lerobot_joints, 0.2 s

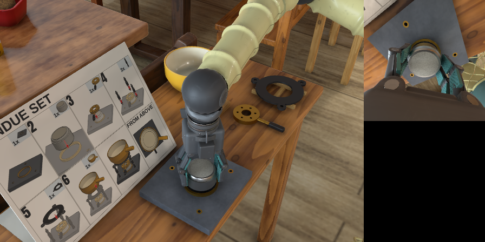R joints 107 0 85 99 107 83 -38, 546 293 62, 0 0 -100, -71 -71 0, 70. Torso joints 480. Camera 216 824 770, 44 -61 -66, -81 -58 0
{"j1.pos": 107.5, "j2.pos": 0.1, "j3.pos": 85.3, "j4.pos": 98.6, "j5.pos": 106.7, "j6.pos": 83.0, "j7.pos": -38.2, "grip.pos": 62, "t1.pos": 479.9}

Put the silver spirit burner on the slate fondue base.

{"j1.pos": 107.1, "j2.pos": 0.1, "j3.pos": 84.9, "j4.pos": 98.9, "j5.pos": 106.2, "j6.pos": 82.5, "j7.pos": -38.0, "grip.pos": 53, "t1.pos": 479.9}
